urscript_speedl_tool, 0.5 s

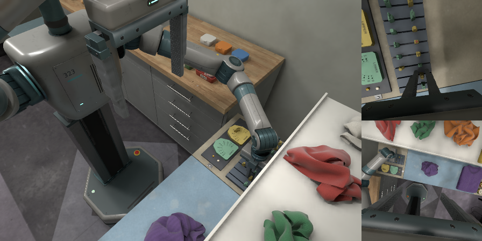R -52 264 292, 0 100 0, -65 0 -76, 128. L 304 880 407, 7 100 -7, 71 -10 -70, 25. Base. Camera 914, 0 77 63, 100 0 0

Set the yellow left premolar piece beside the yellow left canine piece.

speedl(in_tool([0.000, 0.000, 0.000, 0.00, 0.00, 0.00]), a=5) # right
rq_move(0) # right
speedl(in_tool([0.000, 0.000, 0.001, 0.00, 0.00, 0.00]), a=5) # left
rq_move(213) # left
set_base([0.000, 0.000, 0.000])
